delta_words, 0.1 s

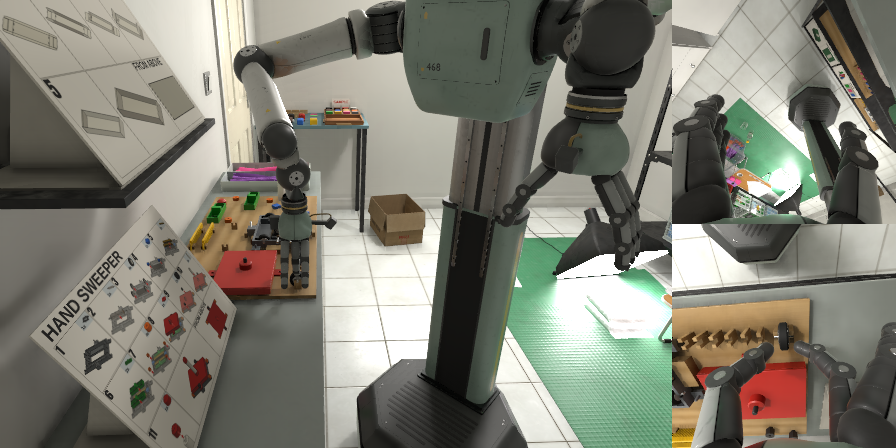R -92 529 930, 0 100 0, 4 0 -100, 22, tips 0 -21 145, 23 102 129, 0 19 147, -23 101 131. L 296 242 515, 0 100 0, -72 0 69, 126, tips 0 76 145, 23 -74 147, 0 -74 147, -23 -74 147. Base. Camera 1400, 0 41 91, 100 0 0

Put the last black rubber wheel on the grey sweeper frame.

R left 1 down 11 near 1 tipaway 0 close 10t500504500i500500500m500494500r500502498 B500500500
